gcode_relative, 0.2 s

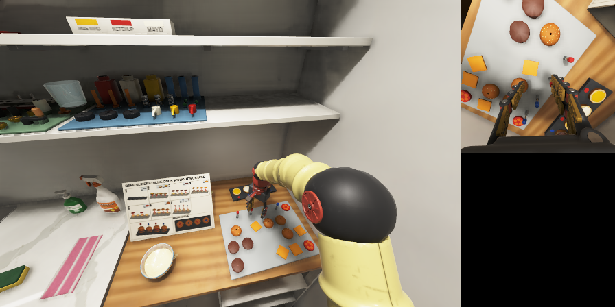R 551 34 102, 1 -1 -100, 70 72 0, 63. Base. Camera 65 189 807, 82 -3 -57, -4 -100 0

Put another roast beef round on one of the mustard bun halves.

G91 G1 X-41.3 Y20.5 Z-4.2 A0.4 B0.0 C-0.7 S63.2
